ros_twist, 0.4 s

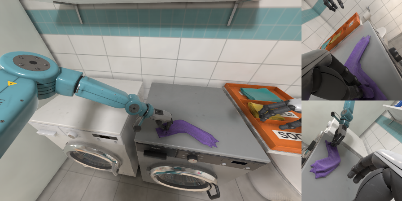R 473 -405 165, 8 24 -97, 30 92 26, 52, tips 15 13 124, 21 81 125, 4 81 125. L 484 -19 31, 6 -23 -97, -26 94 -24, 0, tips 16 -40 125, 21 -51 126, 7 -50 125. Base. Head 9 40. Camera 174 12 467, 76 11 -65, 15 -99 0

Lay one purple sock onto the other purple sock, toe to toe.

right_twist: {linear: {x: 0.000, y: 0.000, z: 0.000}, angular: {x: 0.00, y: 0.00, z: 0.00}}
right_gripper: {position: 0.052}
right_thumb: {thumb_x: 0.000, thumb_y: 0.000, thumb_z: 0.000}
right_index: {index_x: 0.000, index_y: 0.000, index_z: 0.000}
right_middle: {middle_x: 0.000, middle_y: 0.000, middle_z: 0.000}
left_twist: {linear: {x: -0.001, y: 0.004, z: 0.000}, angular: {x: 0.03, y: 0.00, z: 0.00}}
left_gripper: {position: 0.000}
left_thumb: {thumb_x: -0.003, thumb_y: 0.024, thumb_z: 0.014}
left_index: {index_x: 0.002, index_y: -0.019, index_z: 0.009}
left_middle: {middle_x: 0.000, middle_y: -0.014, middle_z: 0.003}
cmd_vel: {linear: {x: 0.000, y: 0.000}, angular: {z: 0.000}}
head: {pan: 0.00, tilt: 0.00}
